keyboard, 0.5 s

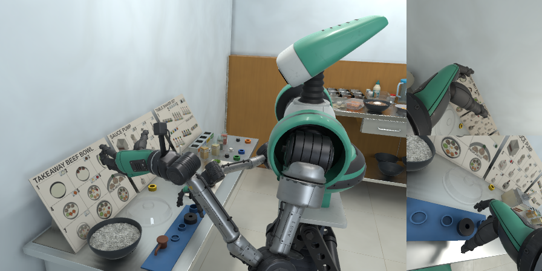R -42 735 1125, -1 100 0, -75 0 66, 96, tips 15 -12 123, 24 106 124, 7 106 125, -10 41 66, -22 39 59. L -203 326 813, -34 -10 94, 91 -28 30, 96, tips 15 12 123, 21 -106 124, 4 -106 125, -13 -107 122, -28 -104 102. Base. Camera 797, 0 35 94, 100 -1 0

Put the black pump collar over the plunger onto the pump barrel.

R> a1 f37 w1 x24 thumb 0 15 2 index 0 -14 1 middle 0 -14 0
